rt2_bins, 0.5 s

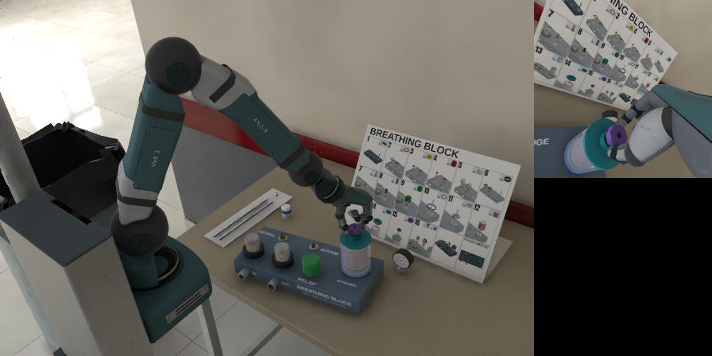R 474 -230 182, 0 -1 -100, 86 -51 1, 16, tips 11 25 125, 17 66 125, 7 45 69. Base. Camera -354 -816 996, 58 61 -54, 66 -74 -12

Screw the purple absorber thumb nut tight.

0 128 128 128 128 128 128 199 118 118 130 134 138 130 128 128 128 128 128 128
